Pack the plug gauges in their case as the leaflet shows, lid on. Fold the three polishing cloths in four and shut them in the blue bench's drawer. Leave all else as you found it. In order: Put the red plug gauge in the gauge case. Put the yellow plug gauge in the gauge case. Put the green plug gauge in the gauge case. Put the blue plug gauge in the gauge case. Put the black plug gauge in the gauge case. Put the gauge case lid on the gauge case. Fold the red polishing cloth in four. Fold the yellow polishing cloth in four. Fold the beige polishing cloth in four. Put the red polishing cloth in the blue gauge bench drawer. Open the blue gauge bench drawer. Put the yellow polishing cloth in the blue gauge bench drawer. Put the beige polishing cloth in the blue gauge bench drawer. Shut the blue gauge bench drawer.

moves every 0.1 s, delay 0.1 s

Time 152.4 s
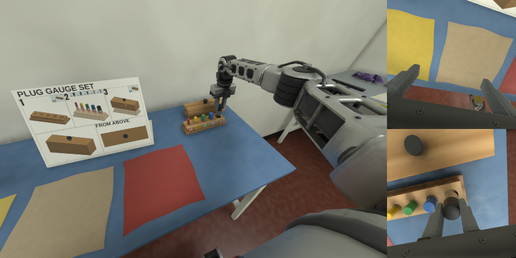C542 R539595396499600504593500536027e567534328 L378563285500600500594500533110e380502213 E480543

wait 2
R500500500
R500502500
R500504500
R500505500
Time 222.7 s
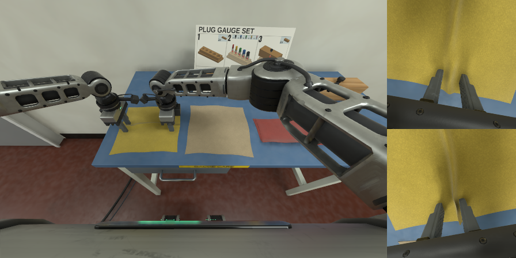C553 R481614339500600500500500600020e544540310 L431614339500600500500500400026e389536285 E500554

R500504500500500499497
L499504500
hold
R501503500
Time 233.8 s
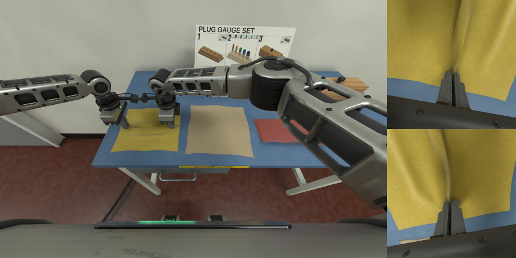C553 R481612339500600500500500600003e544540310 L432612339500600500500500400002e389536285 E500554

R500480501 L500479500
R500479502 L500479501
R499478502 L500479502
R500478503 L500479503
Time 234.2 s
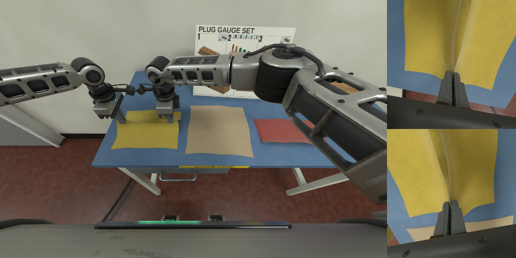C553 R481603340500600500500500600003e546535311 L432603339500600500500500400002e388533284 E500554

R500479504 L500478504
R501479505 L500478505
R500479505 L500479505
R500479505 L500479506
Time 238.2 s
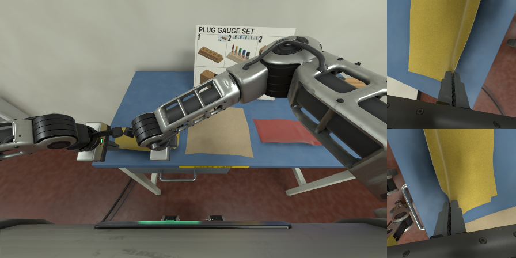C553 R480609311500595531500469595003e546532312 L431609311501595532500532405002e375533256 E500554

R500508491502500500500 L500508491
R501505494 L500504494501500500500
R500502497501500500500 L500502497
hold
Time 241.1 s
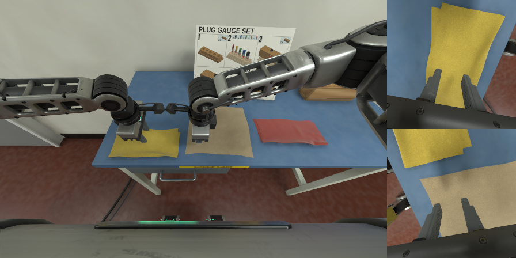C553 R511600319500599515504485599036e578526310 L461600320500599515496515401036e392534289 E500554

R532502512497501500500 L531501513497501500500
R532502512497501500500 L532501513497501500500
R532501511497501500500 L532502513497501500500e531500522
R531501511497501500504 L531502513497501500504
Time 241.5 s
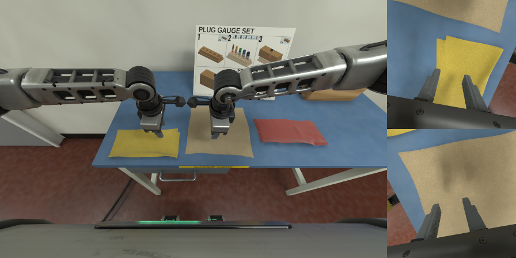C553 R525601324500599510505490599040e592526305 L476600326500599510495510401040e405536300 E500554

R531501512497501500500e520495488 L531501513498501499500
R531501512497501499500e519495488 L531501513498501499500
R531501512497501499500 L531501514497501500500
R531501512497501500504 L531502514497501500504
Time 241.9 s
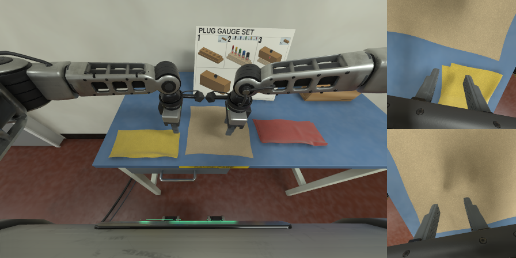C553 R539602329500600506506494600044e601526299 L490602332500600506493506400044e419537308 E500554

R530501512497501500500 L531502514498501500500
R528504511497501500500 L529504512498501500500
R524509510497500500500 L524507509498500500500
R518515507498500500500 L516514507498500500500
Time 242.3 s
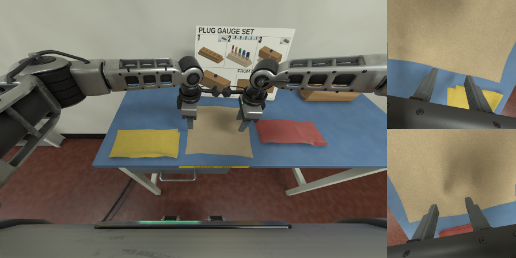C553 R552604334500600501508499600048e608526294 L503603337500600501492501400048e434539312 E500554

R510522503 L508521504
R504522502500500500505 L503522502501500499505
R501518500 L501517502
R500511500 L501510501500500500500
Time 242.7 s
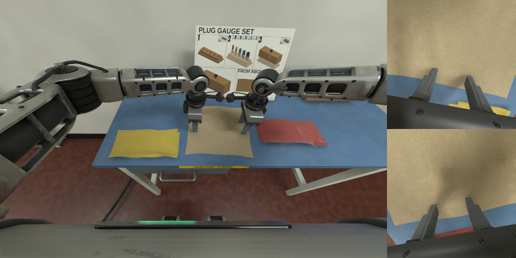C553 R556611335500600499507501600049e608530293 L506611339500600500492500400050e440543312 E500554

R500504500501500500497 L501504501500500500497
hold
hold
hold
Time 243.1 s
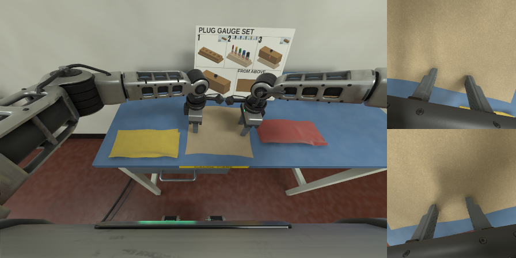C553 R556614335500600500507500600050e608532293 L507613339500600501492501400050e441545312 E500554

R500500500
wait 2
R500501500
R500502500 L500502500
R500503500 L500503500
R500504500 L500504499
L500504500
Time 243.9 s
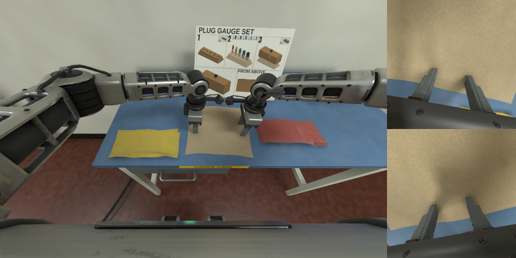C553 R556614336500600500507500600050e608532294 L507614339500600501492501400050e441545312 E500554

L500504500
R500504500500500500494 L500504500500500500493
hold
R500503500
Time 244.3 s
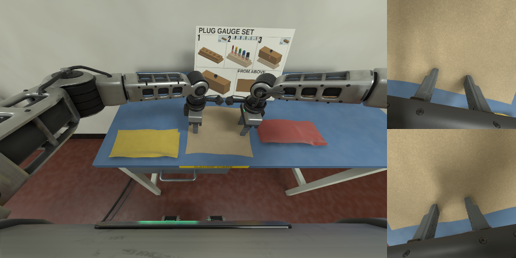C553 R556614336500600500507500600044e608532294 L507615339500600501492501400044e441546312 E500554

hold
hold
R500504500
hold
L500503501
R500503500
hold
hold
hold
R500504500 L500504500
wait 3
L500503500
R500503500
hold
L500504500
hold
R500504500
L500503500
hold
L500504500
hold
R500503500
hold
R500504500
hold
L500503500
hold
L500504501
R500503500
hold
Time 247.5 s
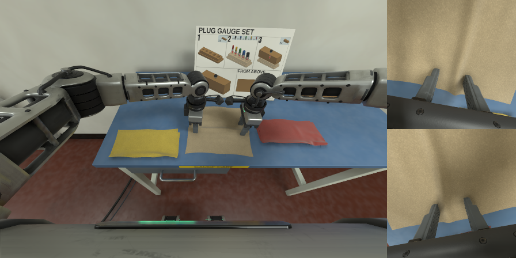C553 R556614336500600500507500600044e608532294 L507614339500600500492500400044e441546312 E500554

hold
R500504500 L500503500
hold
hold
L500504500
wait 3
R500503500
hold
R500504500
L500503500
hold
hold
L500504500
R500503500500500500493 L500504500500500500494
hold
R500504500
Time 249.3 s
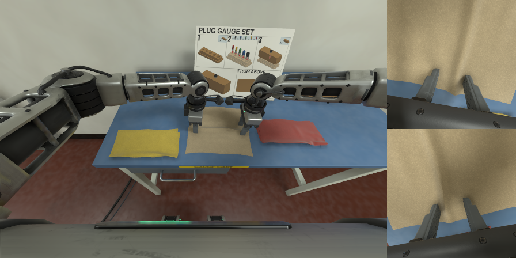C553 R556614336500600500507500600037e608532294 L507614339500600501492501400044e441546312 E500554

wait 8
R500503500
hold
R500504500
L499503501
hold
hold
L500504500
hold
hold
hold
hold
hold
R500503499
hold
R500504500
L500503500
hold
hold
L500504500
hold
hold
hold
hold
hold
hold
hold
R500503500
L500503500
R500504500
hold
L500504501
hold
hold
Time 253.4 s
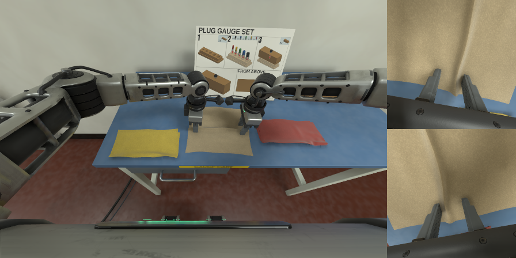C553 R556614336500600500507500600037e608532294 L507614339500600500492501400038e441546312 E500554

R500503500500500500494 L499504500500500500493
R500504500
hold
hold
R500504500499500500494 L500503500500500500494
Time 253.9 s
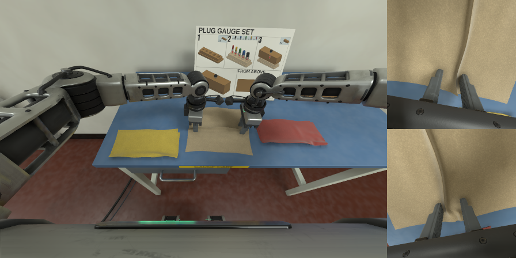C553 R556614336500600500507500600031e608532294 L507614339500600500492500400031e441546312 E500554

hold
R501504499500500500497 L500504501
R501504499500500500490
R501504499500500500496 L499504500500500500494
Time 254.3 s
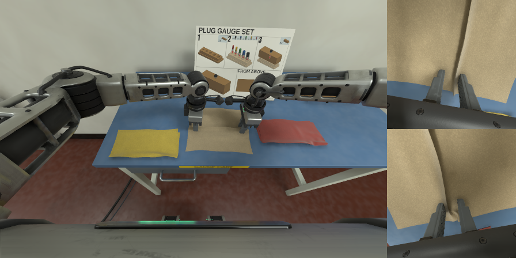C553 R556614336500600500508500600023e608532294 L507614339500600500492501400025e441546312 E500554

hold
L499503500500500500497
hold
R501504500499500500494 L500504500500500500496
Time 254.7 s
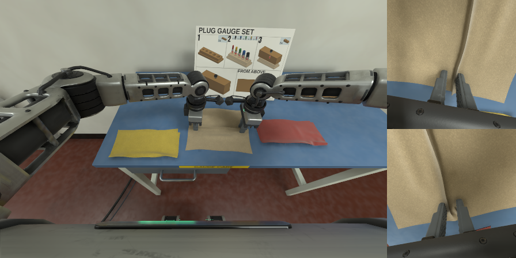C553 R556614336500600500507500600019e608532294 L507614339500600501492501400017e441546312 E500554

hold
L500504501500499501497
hold
R500504499500500500495 L499504500500500500497
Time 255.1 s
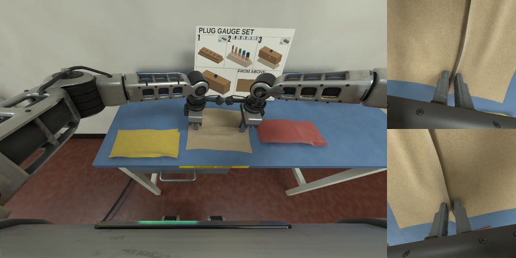C553 R556614336500600500507500600013e608532294 L507614339500600501492501400011e442546312 E500554

hold
L499503500500500500497
hold
R501504500500500500495 L499504501
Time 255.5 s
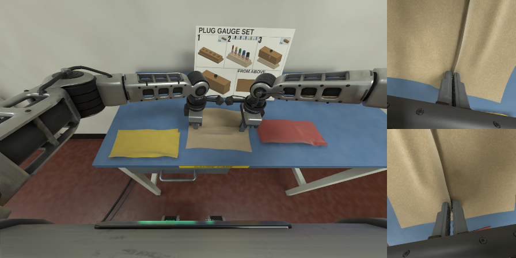C553 R556614336500600500507500600006e608532294 L507614339500600501492501400002e441546312 E500554

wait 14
L499503500
hold
L499504501
hold
R501503500
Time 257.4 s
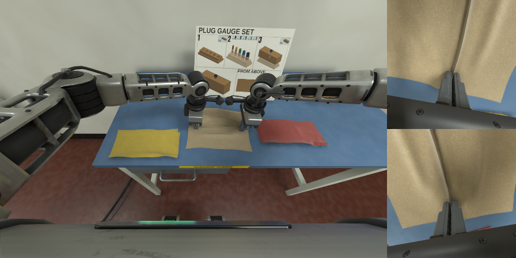C553 R556614336500600500507500600003e608532294 L507614339500600501492501400002e441546312 E500554

hold
R501504500
hold
hold
hold
hold
hold
hold
L499503500
hold
L499504501
hold
hold
hold
hold
hold
hold
hold
hold
hold
L499503500
hold
L499504500
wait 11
R500501499 L499500500
R500497499 L499495500
R501489500 L500488500
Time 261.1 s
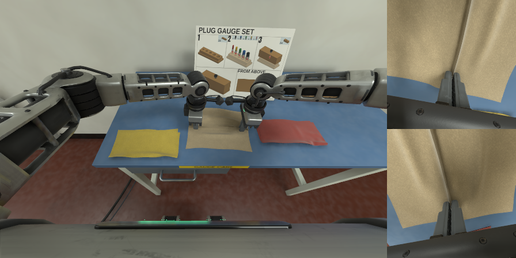C553 R556614335500600500507500600003e608532293 L507614339500600501492501400002e441546311 E500554

R501482500 L500481500
R500479501 L500478501
R500479502 L500478502
R500479504 L500478504
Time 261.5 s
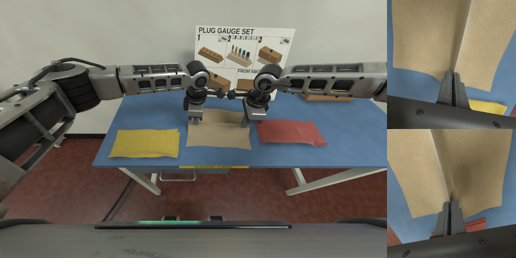C553 R556606336500600500508500600003e609529292 L507606339500600501492501400002e440542312 E500554

R500479505 L500478505
R500477507 L500479506
R500477508 L501479508
R501478508 L501480508
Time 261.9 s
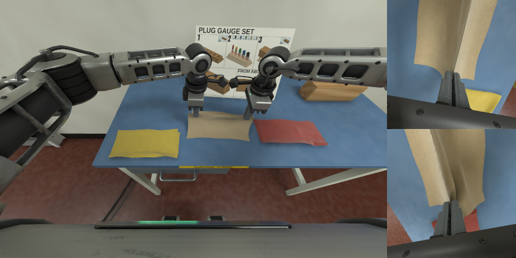C553 R556596338500600500508500600003e610525292 L507596342500600501492501400002e440538313 E500554

R501479508499500500500 L500479508
R500480509 L500480508
R499483507 L499482508
R500487505 L500487506
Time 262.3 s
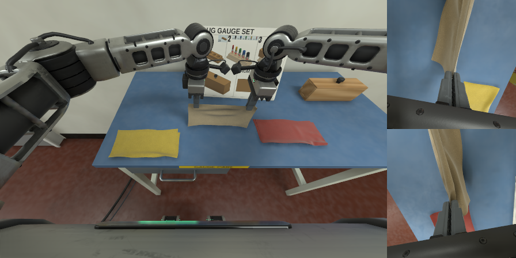C553 R556587342500600499508501600003e609522293 L507587345500600501492501400002e442533314 E500554

R500492503 L500491504
R500496501 L500496502
hold
hold
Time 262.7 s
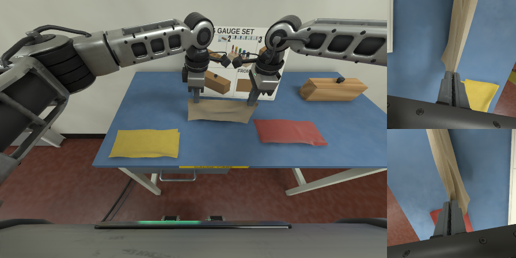C553 R556584343500600499508501600003e608520293 L507583347500600501492501400002e442531314 E500554

hold
hold
L500500500
hold
